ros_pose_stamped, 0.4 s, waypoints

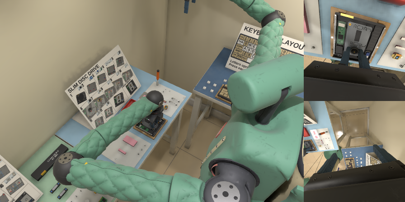R 543 -718 1226, 0 0 -100, 0 -100 0, 110. L 493 -163 830, 0 0 -100, -12 -99 0, 25. Camera 174 535 1978, 27 -57 -78, -90 -44 0
right_pose: {position: {x: 0.5432, y: -0.7179, z: 1.2256}, orientation: {x: -1.000, y: 0.000, z: 0.001, w: 0.000}}
right_gripper: {position: 0.1100}
left_pose: {position: {x: 0.4929, y: -0.1630, z: 0.8297}, orientation: {x: -0.998, y: 0.061, z: 0.000, w: 0.000}}
left_gripper: {position: 0.0250}

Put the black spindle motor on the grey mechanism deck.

right_pose: {position: {x: 0.5431, y: -0.7180, z: 1.2256}, orientation: {x: -1.000, y: 0.000, z: 0.001, w: 0.000}}
left_pose: {position: {x: 0.4922, y: -0.1627, z: 0.8260}, orientation: {x: -0.998, y: 0.061, z: 0.000, w: 0.000}}
left_gripper: {position: 0.0185}
